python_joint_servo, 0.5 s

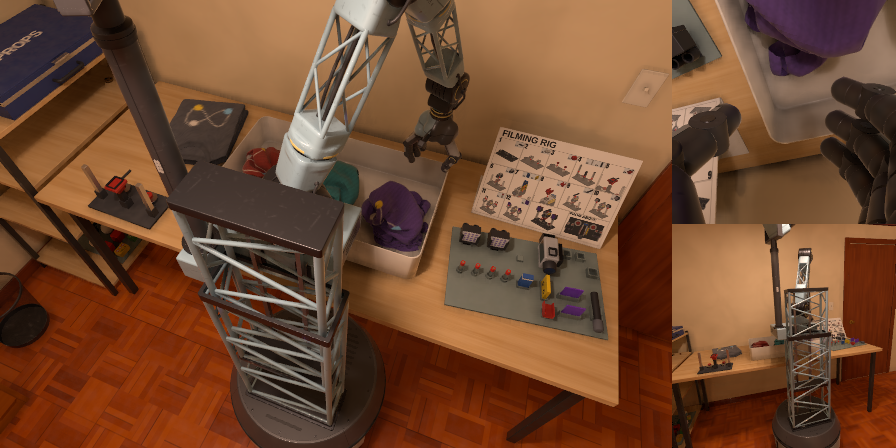R joints 44 18 16 131 -8 28 -94, 492 -235 258, 8 -1 -100, 31 95 1, 74, tips 0 -50 176, 30 47 178, 0 47 178, -30 47 178. Torso joints 580. Base. Camera -507 -310 1181, 57 22 -79, 36 -93 0
arm.servo_j([0.766, 0.318, 0.285, 2.280, -0.134, 0.487, -1.633])
arm.gripper.move(0.074)
arm.move_thumb(0.000, -0.050, 0.176)
arm.move_index(0.030, 0.047, 0.178)
arm.move_middle(0.000, 0.047, 0.178)
arm.move_ring(-0.030, 0.047, 0.178)
torso.move(0.580)
base.move(0.000, 0.000, 0.000)

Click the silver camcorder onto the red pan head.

arm.servo_j([1.062, 0.483, 0.310, 2.004, -0.193, 0.655, -2.134])
arm.move_index(0.030, 0.048, 0.178)
arm.move_middle(0.000, 0.048, 0.178)
arm.move_ring(-0.030, 0.048, 0.178)
